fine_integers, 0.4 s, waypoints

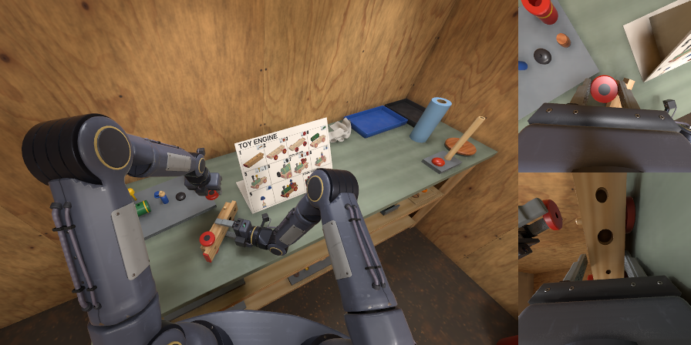R 448 182 48, 25 95 -17, -4 -17 -99, 66. L 543 228 138, 33 -5 -94, 1 -100 6, 51. Base. Camera 54 8 770, 69 6 -72, 9 -100 0
44826,18195,4793,-17328,2261,-1890,6601,54327,22762,13839,30395,381,5075,5069,0,0,0

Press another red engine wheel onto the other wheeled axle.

44817,18149,4833,-17336,2269,-1883,6572,52188,18640,12824,30254,293,4993,4099,5,2,1
